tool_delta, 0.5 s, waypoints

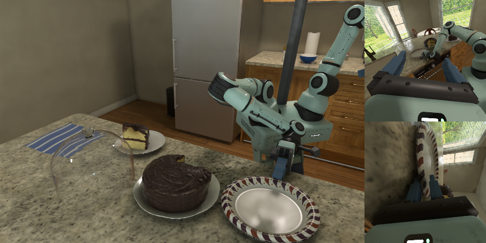R 286 506 666, -48 30 -82, -15 -95 -26, 24. L 702 246 948, -90 7 -43, -37 40 84, 94. Camera 532, -1 42 91, 100 2 0

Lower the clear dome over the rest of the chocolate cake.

R499499471500500500500 L500500500
